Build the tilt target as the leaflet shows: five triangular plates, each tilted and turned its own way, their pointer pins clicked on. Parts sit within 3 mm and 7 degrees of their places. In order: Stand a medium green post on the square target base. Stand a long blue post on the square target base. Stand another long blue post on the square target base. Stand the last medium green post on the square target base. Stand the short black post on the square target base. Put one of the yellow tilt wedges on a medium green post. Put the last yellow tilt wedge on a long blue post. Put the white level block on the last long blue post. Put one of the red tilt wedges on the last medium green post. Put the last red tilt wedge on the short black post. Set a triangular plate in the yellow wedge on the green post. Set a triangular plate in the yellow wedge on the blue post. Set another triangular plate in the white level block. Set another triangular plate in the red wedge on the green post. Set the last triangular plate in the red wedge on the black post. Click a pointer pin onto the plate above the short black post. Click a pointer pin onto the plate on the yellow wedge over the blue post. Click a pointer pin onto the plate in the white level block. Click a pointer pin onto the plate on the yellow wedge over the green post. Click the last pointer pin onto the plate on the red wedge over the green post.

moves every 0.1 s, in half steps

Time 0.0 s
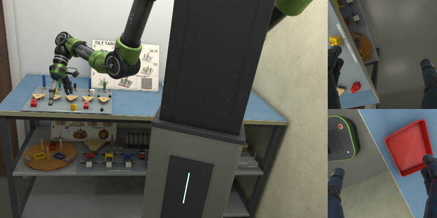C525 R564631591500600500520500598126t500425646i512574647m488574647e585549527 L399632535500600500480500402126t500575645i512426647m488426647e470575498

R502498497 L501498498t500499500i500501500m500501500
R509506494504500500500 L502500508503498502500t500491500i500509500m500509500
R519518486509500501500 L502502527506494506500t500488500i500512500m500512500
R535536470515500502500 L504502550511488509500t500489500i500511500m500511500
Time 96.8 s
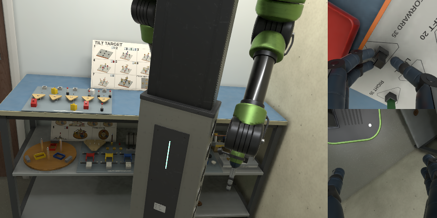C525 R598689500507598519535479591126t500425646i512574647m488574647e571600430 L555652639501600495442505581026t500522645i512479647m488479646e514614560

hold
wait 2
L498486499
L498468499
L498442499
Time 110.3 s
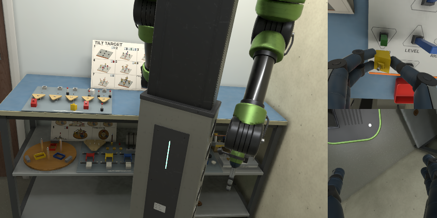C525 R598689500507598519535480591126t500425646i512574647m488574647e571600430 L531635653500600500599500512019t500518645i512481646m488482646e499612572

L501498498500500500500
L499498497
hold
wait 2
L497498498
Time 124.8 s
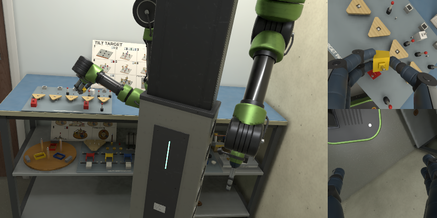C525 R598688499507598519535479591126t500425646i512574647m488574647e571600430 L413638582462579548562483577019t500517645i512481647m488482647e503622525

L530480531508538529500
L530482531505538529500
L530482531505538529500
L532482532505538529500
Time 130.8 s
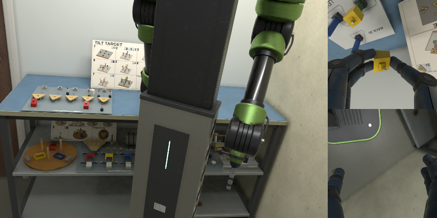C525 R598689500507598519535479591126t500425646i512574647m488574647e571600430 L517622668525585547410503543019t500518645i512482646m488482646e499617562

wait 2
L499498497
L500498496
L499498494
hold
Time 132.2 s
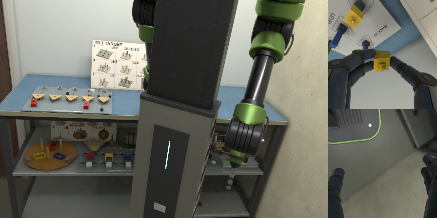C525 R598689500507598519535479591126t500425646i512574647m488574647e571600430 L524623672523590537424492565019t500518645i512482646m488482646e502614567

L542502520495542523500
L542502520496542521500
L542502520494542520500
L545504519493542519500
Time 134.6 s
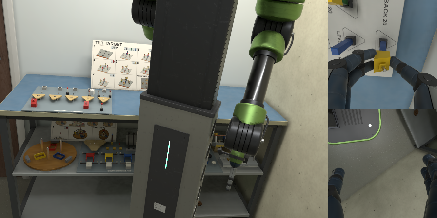C525 R598688500507598519535479591126t500425646i512574647m488574647e571599430 L550634684501600498490502599019t500518645i512482646m488482646e517595590

hold
hold
hold
L499500497
L499502497
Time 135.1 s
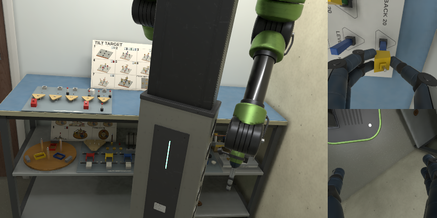C525 R598689500507598519535479591126t500425646i512574647m488574647e571599430 L550634684501600498490502599019t500518645i512482646m488482646e517595590

L499506497
L498506499
L498508499
L498510499
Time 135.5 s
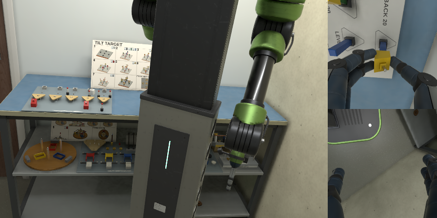C525 R598689500507598519535479591126t500425646i512574647m488574647e571599430 L550636684501600498490502599019t500518645i512482646m488482646e517595589

L499512497
L499512497
L499512497
L499512497
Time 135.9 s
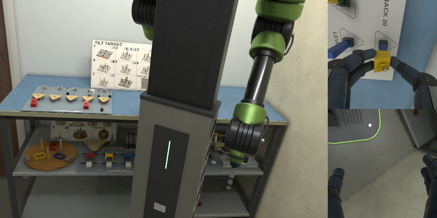C525 R598689500507598519535479591126t500425646i512574647m488574647e571599430 L550638684501600498490502599019t500518645i512482646m488482646e517596589

L498508499
hold
L499504497
hold
hold
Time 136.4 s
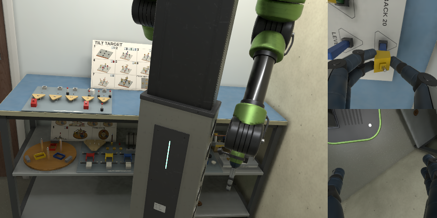C525 R598689500507598519535479591126t500425646i512574647m488574647e571600430 L550639684501600498490502599019t500518645i512482646m488483646e517596589

L498498499
hold
hold
hold
hold
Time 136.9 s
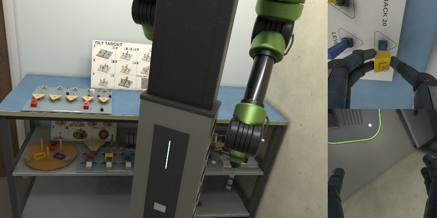C525 R598689500507598519535479591126t500425646i512574647m488574647e571600430 L550639684501600498490502599019t500518645i512482646m488483646e517596589

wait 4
Lt500494499i500505499m500505499
Lt500501500i500501500m500501500
Lt500501500i500498500m500498500
Lt500503500i500497500m500497500
Lt500503500i500496500m500496500
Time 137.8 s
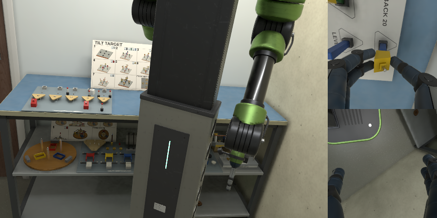C525 R598689500507598519535479591126t500425646i512574647m488574647e571600430 L550639684501600498490502599023t500521646i512480646m488481646e517596589

Lt500507500i500494500m500494500
hold
Lm500496500
hold
hold
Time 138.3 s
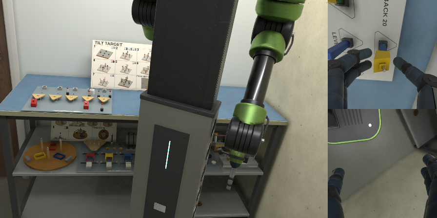C525 R598689500507598519535479591126t500425646i512574647m488574647e571599430 L550639684501600498490502599036t500527646i512474647m488474647e517596589

hold
Li500500501
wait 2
L499486497
L496474495
L481460488
L462456478500498500500t500499500i500501500m500501500
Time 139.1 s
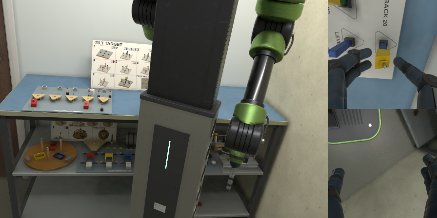C525 R598689500507598519535479591126t500425646i512574647m488574647e571599430 L549635683501600498490502599036t500527646i512474647m488474647e517596589

L429462462501492498500t500498500
L401474447503482499500
L383486437503472499500
L376494438503462499500
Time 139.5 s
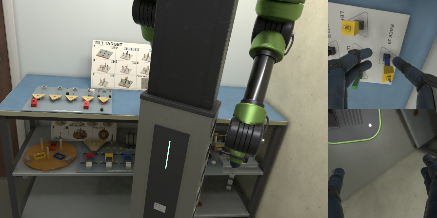C525 R598689500507598519535479591126t500425646i512574647m488574647e571599430 L535630675502600500481500598033t500526646i512475647m488475647e509604582

L375498439501456498500
L375500439500454500500
L374502441500454500500
L376502442502454501500
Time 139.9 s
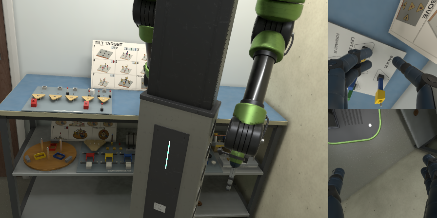C525 R598688500507598519535479591126t500425646i512574647m488574647e571600430 L513630665503600502456500590033t500526646i512475647m488475647e501612572

L373504443502452501500
L373504443502452501500
L372506444499454502500
L373506445499454502500
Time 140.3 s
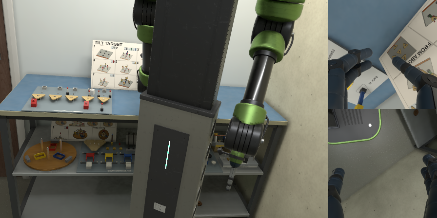C525 R598688500507598519535479591126t500425646i512574647m488574647e571600430 L491631655503600504432499574033t500526646i512475647m488475647e494616564

L375508447499454502500
L374508448499454502500
L374510448499454502500
L373510450499454502500
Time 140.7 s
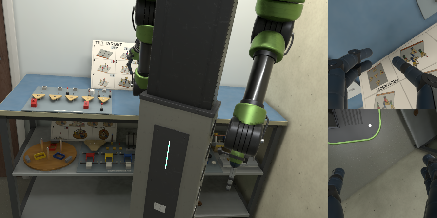C525 R598688500507598519535479591126t500425646i512574647m488574647e571600430 L468633646501600504415499552033t500526646i512475647m488475647e488618559

L373512450499454502500
L373512450497454501500
L373516450497454501500
L374516453497454501500
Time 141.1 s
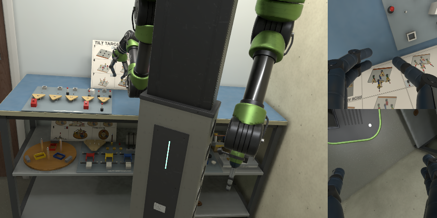C525 R598688500507598519535479591126t500425646i512574647m488574647e571600430 L446635637501600503404500526033t500526646i512475647m488475647e483619556

L373520454496454502500
L375522458496456502500
L384528462497464501500
L397532468497472501500
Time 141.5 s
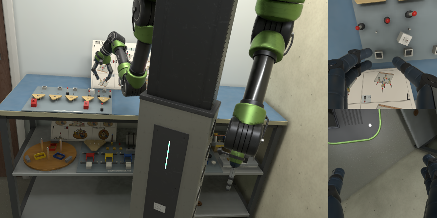C525 R598688500507598519535479591126t500425646i512574647m488574647e571600430 L424639629500600502400500500033t500526646i512475647m488475647e476618557

L423536475497484501500
L451534483497490501500
L475522491499496502500
L490510496
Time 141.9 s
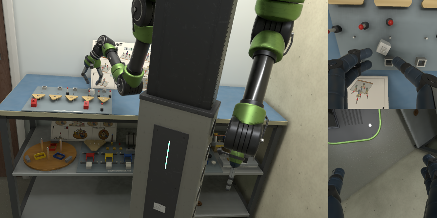C525 R597688500507598519535479591126t500425646i512574647m488574647e571600430 L413645626501600500400501492033t500526646i512475647m488475647e473617557

hold
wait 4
L503498499
hold
L503498499
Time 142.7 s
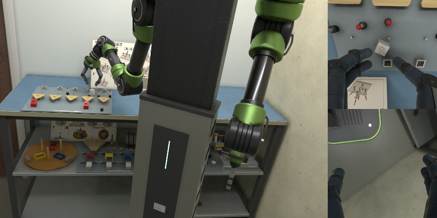C525 R597688500507598519535479591126t500425646i512574647m488574647e571600430 L413646626500600500400500492033t500526646i512475647m488475647e473617557

hold
hold
L501516498
L501536498
L502554497
